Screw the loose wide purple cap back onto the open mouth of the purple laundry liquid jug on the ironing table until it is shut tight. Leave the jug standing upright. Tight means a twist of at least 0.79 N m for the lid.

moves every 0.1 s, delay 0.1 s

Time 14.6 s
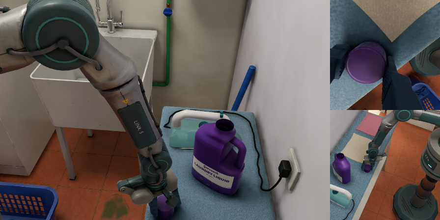C540 R492699365500600500409500458058e458545355

R501466499500491500500
R503456498500485500500
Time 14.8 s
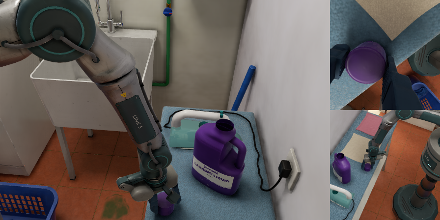C540 R492694365500600500411500455058e457543355

R506449499500481500500
R507447501500480500500
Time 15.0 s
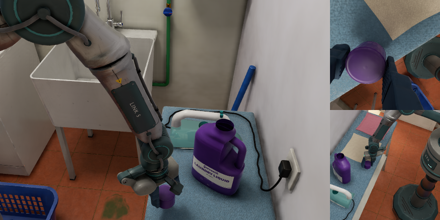C540 R494684364501600500417501444058e455535353

R510447503499480500500
R512447505498479499500
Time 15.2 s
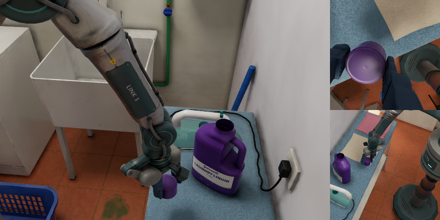C540 R497670365501600500429501429058e449523352

R515448508497479498500
R517450510497480497500
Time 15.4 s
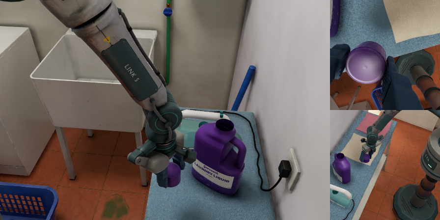C540 R500659367503600499442500419058e445516352

R521452512498480496500
R524453514498480496500
